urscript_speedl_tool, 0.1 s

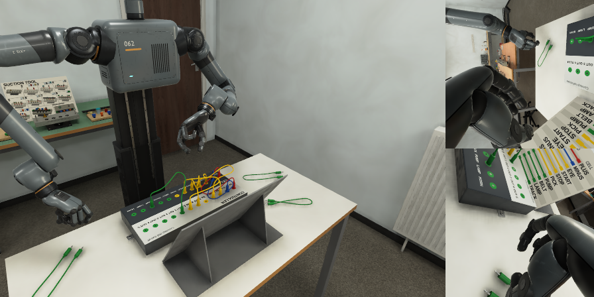R -494 662 685, -3 99 -14, 100 2 -9, 19, tips 17 22 108, 26 71 109, 6 44 75, -13 41 66. L -93 436 825, 18 67 -72, 97 0 24, 25, tips 17 -26 124, 25 -68 125, 6 -67 124, -13 -41 67. Base. Camera 763, 1 46 89, 100 -2 0

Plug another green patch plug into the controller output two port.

speedl(in_tool([-0.079, -0.064, 0.123, -0.05, 0.32, 0.52]), a=5) # right
rq_move(215) # right
set_thumb([-0.010, -0.046, 0.021]) # right
set_index([-0.002, 0.016, 0.026]) # right
set_middle([0.000, -0.010, 0.029]) # right
set_ring([0.000, 0.000, 0.030]) # right
speedl(in_tool([0.000, 0.000, 0.000, 0.00, 0.00, 0.00]), a=5) # left
rq_move(189) # left
set_thumb([0.000, 0.000, 0.000]) # left
set_index([0.000, 0.000, 0.000]) # left
set_middle([0.000, 0.000, 0.000]) # left
set_ring([0.000, 0.000, 0.000]) # left
set_base([0.000, 0.000, 0.00])
